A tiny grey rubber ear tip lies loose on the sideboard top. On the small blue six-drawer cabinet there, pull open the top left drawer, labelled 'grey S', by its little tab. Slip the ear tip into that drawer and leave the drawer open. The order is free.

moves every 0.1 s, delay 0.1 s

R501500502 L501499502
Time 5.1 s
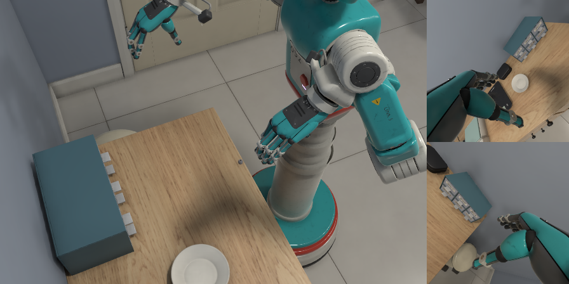C555 R476630393500600500408500460064t510492581i514569582m503570583r492570580l481569568e502622446 L526630343500600500592500540063t510508581i514431582m503430583r492430580l481431568e572637345

Lm500501500
Li499500500m500513499r500507501l500501501
Li497500500m500529490r500528496l501516505
Li496500500m501537475r501542478l504536497
Lm501528471r502535465l505541479
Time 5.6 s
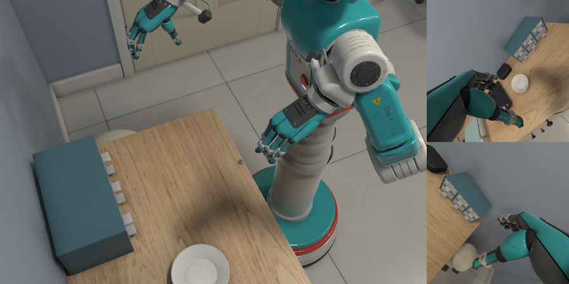C555 R476630393500600500408500460064t510492581i514569582m503570583r492570580l481569568e502622446 L526630343500600500592500540057t510508581i512431582m503451578r492447580l482440571e572637345

Lm501513478r501517471l504527470
Lr500503485l501509475
Lm500501495r500500496
Ll500499495
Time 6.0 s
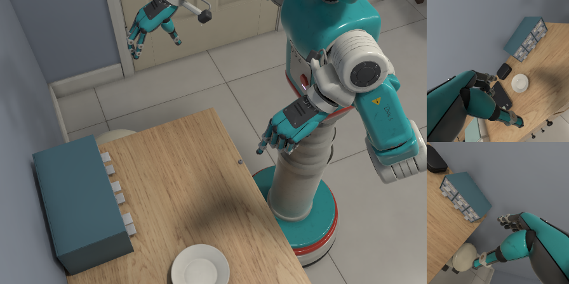C555 R476630393500600500408500460064t510492581i514569582m503570583r492570580l481569568e502622446 L526630343500600500592500540047t510508581i510431582m504471552r493474547l486475543e572637345

L499501502499501500500t500499500r500500498
L496504502498503501500i500501500
L493506502497504502500
L492508502496505502500t500498501i500502501r500500499
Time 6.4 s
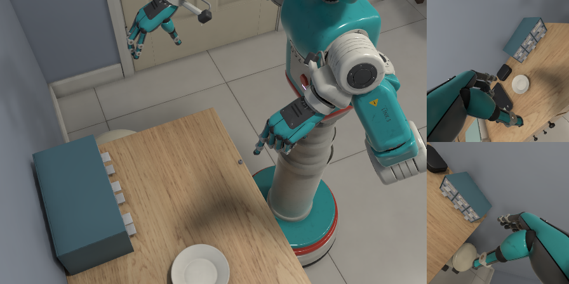C555 R476630393500600500408500460064t510492581i514569582m503570583r492570580l481569568e502622446 L524631343499600498593501537045t510507581i510432582m504472550r493474545l486474540e572638345

L490509503495506502500
L489511503495507502500i500502501
L488512503494507502500t500498500r500500499
L488513503494508502500t500499500
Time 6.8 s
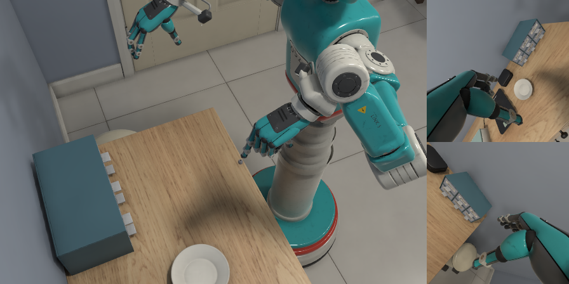C555 R476630393500600500408500460064t510492581i514569582m503570583r492570580l481569568e502622446 L520635344496600492596506528043t510505582i510433583m504472550r493474545l486474539e572640344

L487514503493509503500t500493501i500506501m500500499
L485515503493509503500t501473500i501527500m501500498r500500498l500500499
L483516504492510503500t500497500i500503500m501500500r500500499l500501500
L482517504492511503500t501484499i501513500m500500499l500500499
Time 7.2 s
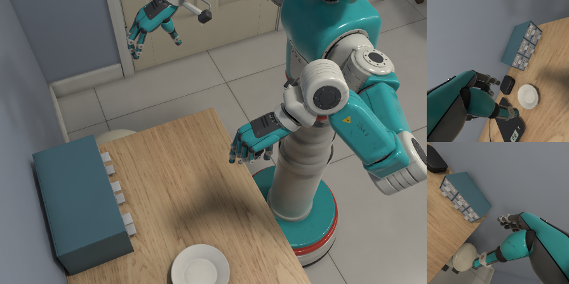C555 R476630393500600500408500460064t510492581i514569582m503570583r492570580l481569568e502622446 L513642344491598482598512515021t510491584i510448584m504472548r493474543l486474539e573643344

L483518503492511504500t500508499i500491499m500500501r500500501l500500501
L483519503491511504500t500508499i500492499
L483519504491512504500t499507499i499495498
L482519504491512504500t499503499i499495499e498506501
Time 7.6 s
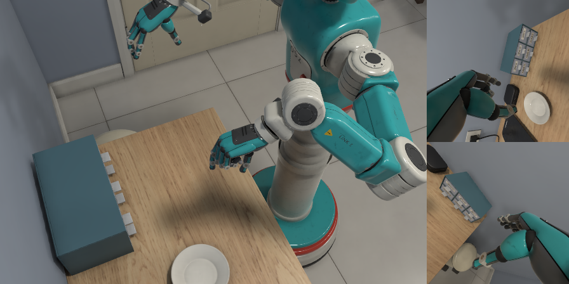C555 R476630393500600500408500460064t510492581i514569582m503570583r492570580l481569568e502622446 L505650345482594472598518497029t510495583i510442584m504472549r493474544l486474540e573647343

L481519503491512504500t500498500i500502500e495506500
L481519503490513504500t500491500i500507500r500500499l501500499e493507500
L481520503490513504500t501476496i502524496m500500498r500500498l501500498e493507500
L481520502490513504500t500499500i500501500m500499500r500499500l501500500
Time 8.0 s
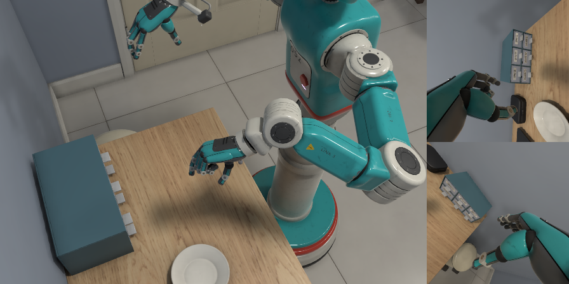C555 R476630393500600500408500460064t510492581i514569582m503570583r492570580l481569568e502622446 L497658345471589464595521476023t510491582i510446583m504472549r493474544l486474539e572649343

L482520502490513504500i500495500
L482520502490513504500m500500501r500500501l500500501
L483519502491513504500
L484518502491512504500
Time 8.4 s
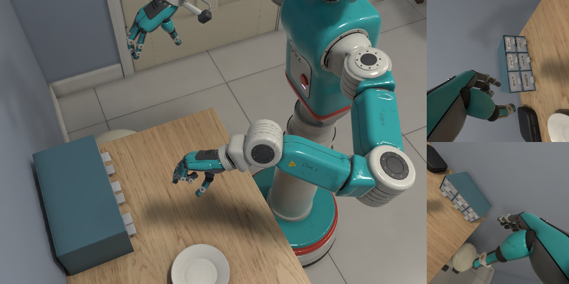C555 R476630393500600500408500460064t510492581i514569582m503570583r492570580l481569568e502622446 L488667345459581458587521455023t510492582i510446583m504471549r493473544l486474539e569653343

L485517502490512504500
L485516501490512504500
L485515500491512504500
L486514501491512504500
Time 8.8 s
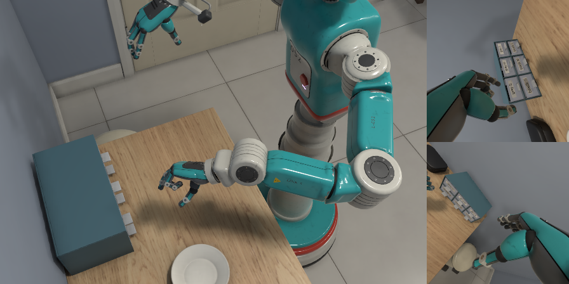C555 R476630393500600500408500460064t510492581i514569582m503570583r492570580l481569568e502622446 L480675345445571456575518436024t510493582i510445583m504471549r493474544l486474539e565657344

L487513501491512504500
L488511500491511504500
L489510500492510503500
L490509501492510503500
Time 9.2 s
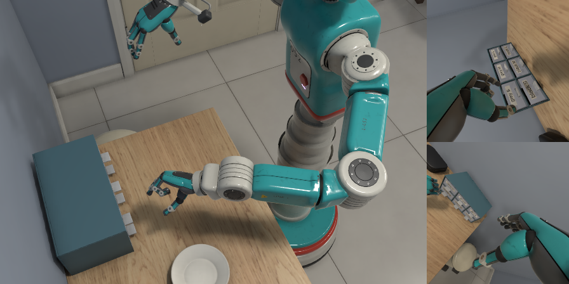C555 R476630393500600500408500460064t510492581i514569582m503570583r492570580l481569568e502622446 L475680344436564458564514424024t510493582i510445583m504471549r493474544l486474539e561659345

L491507501492510503500
L492506501493509503500
L493505500493509503500
L493505500494508502500
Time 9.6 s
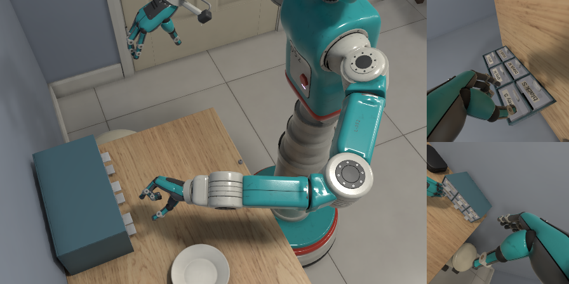C555 R476630393500600500408500460064t510492581i514569582m503570583r492570580l481569568e502622446 L470683344428557461552508415024t510493582i510445583m504471549r493474544l486474539e557662347

L494505500494507502500
L496504500495506502500
L497503500496505502500
L498502501496505502500
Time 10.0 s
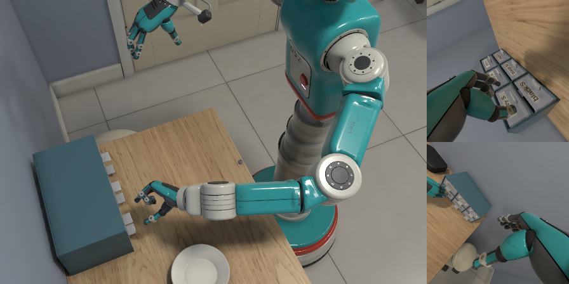C555 R476630393500600500408500460064t510492581i514569582m503570583r492570580l481569568e502622446 L467685343422552464543502410024t510493582i510445583m504471549r493474544l486474539e553665349

L499501501
hold
hold
hold
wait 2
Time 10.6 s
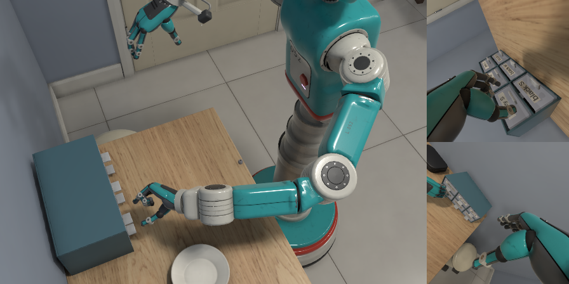C555 R476630393500600500408500460064t510492581i514569582m503570583r492570580l481569568e502622446 L466686343420550466540500408024t510493582i510445583m504471549r493474544l486474539e552666350

L502498503
L503497504
hold
hold
hold
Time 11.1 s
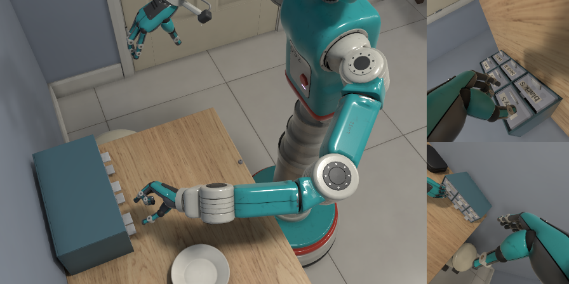C555 R476630393500600500408500460064t510492581i514569582m503570583r492570580l481569568e502622446 L467685343420550466540500408024t510493582i510445583m504471549r493474544l486474539e552666349

L499501501t500499500i500501500
L497502500t500498500
L496502499t501484497i501514498m500500499r500500499l500500499
L496502499t500497500i500503500m499500500r500499500l501500500
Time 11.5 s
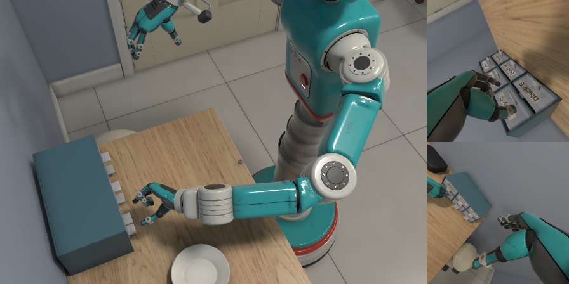C555 R476630393500600500408500460064t510492581i514569582m503570583r492570580l481569568e502622446 L466686343420550466540500408023t510492582i510446583m504471549r493474544l486474539e551667350

L495503499t501482496i502517496m500500499r500500499l500500499
L494503498t499506501i499495501m500500501r500500501l500500501
L494502498
L494502498
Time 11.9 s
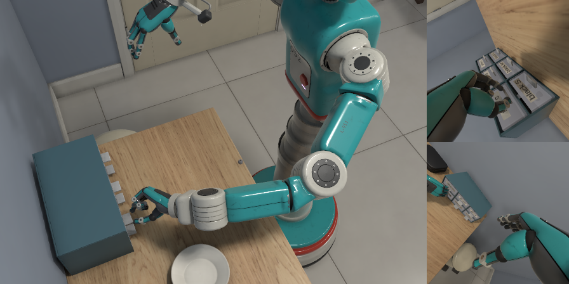C555 R476630393500600500408500460064t510492581i514569582m503570583r492570580l481569568e502622446 L463688341420550466540501408004t510479581i511459581m504471548r493474543l486474539e547667352

L495501499t500505500
L498499501r500500499
hold
L501499502
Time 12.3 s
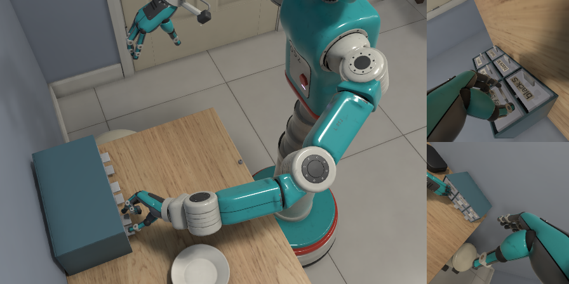C555 R476630393500600500408500460064t510492581i514569582m503570583r492570580l481569568e502622446 L461688340420550466540500408019t510489582i510449583m504471549r493474544l486474540e543667355

hold
hold
L503497503t500499500i500502499
L504497502t501493500i501508499m500500499l500500499
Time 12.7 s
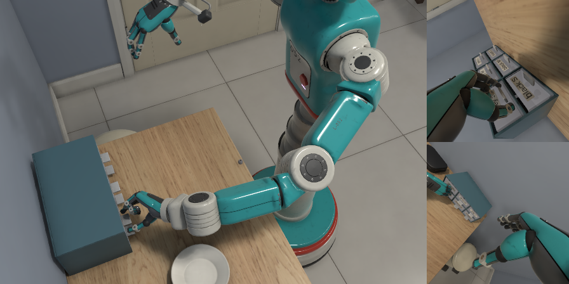C555 R476630393500600500408500460064t510492581i514569582m503570583r492570580l481569568e502622446 L460689340420550466540500408019t510489582i510449583m504471549r493474543l486474540e543667355

L504498502t500495500i500505500
Lt500495500i500504500
Lt500496500i500498500
Lm500500501
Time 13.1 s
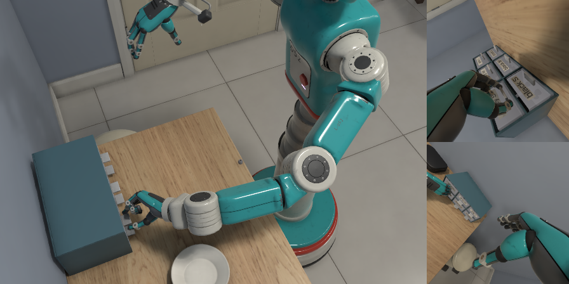C555 R476630393500600500408500460064t510492581i514569582m503570583r492570580l481569568e502622446 L461688340420550466540500408012t510484582i510453583m504471548r493474543l486474539e544667354

Lt500496500
Lt500498499i500504499
Lt501488496i502514497m500500498r500500499l501500499
Lt502480492i503522493r500500498l501500498
Lt503477490i504523491
Lm500500498r500500498
Lt503477490i504522491m500500498r500500498l500500498
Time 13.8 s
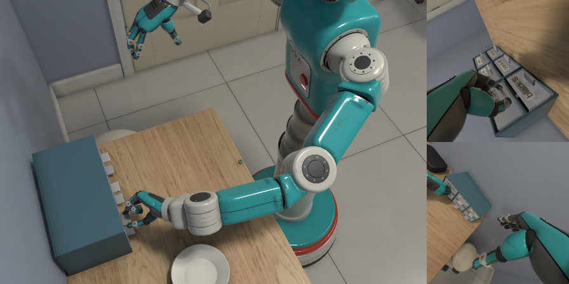C555 R476630393500600500408500460064t510492581i514569582m503570583r492570580l481569568e502622446 L461688340420550466540500408008t510481582i510454582m504471546r493474540l486474536e544667354

Lm500500498
Lm500500498r500500498
hold
Lm500500498r500500498l500499499
hold
L502498503
hold
Lm500499499r500499500l500499499
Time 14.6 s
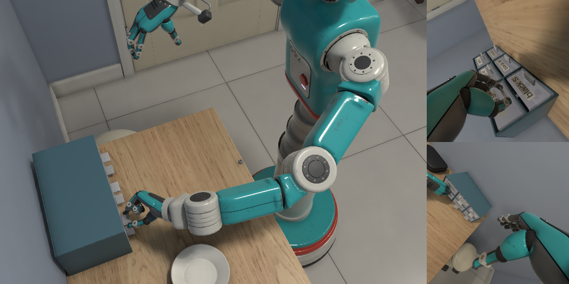C555 R476630393500600500408500460064t510492581i514569582m503570583r492570580l481569568e502622446 L461688340420550466540500408008t510481582i511455582m504471543r494474538l486473535e544667354

L503499503
hold
hold
hold
L502499503
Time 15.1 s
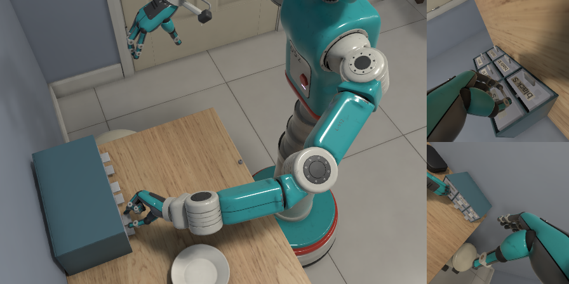C555 R476630393500600500408500460064t510492581i514569582m503570583r492570580l481569568e502622446 L461688340420550466540500408008t510481582i511455582m504470542r494473538l486472534e544667354

L504499504
L506499505
L506499505
L507499505
